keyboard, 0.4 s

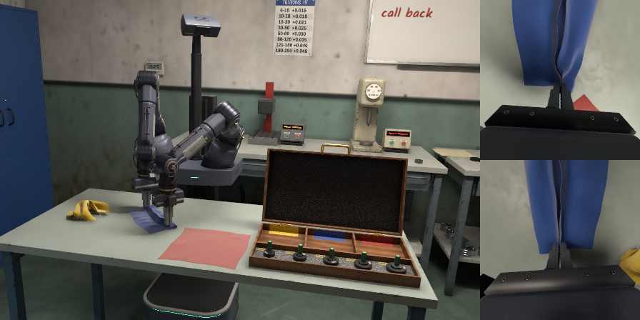R -381 608 1608, 0 100 0, -83 0 -56, 3. L -255 606 1423, 0 100 0, 83 0 56, 3. Base. Camera 636, 1 24 97, 100 -3 0

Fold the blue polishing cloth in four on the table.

R> d1 r14 w2 x2 L> d1 r14 w2 x3
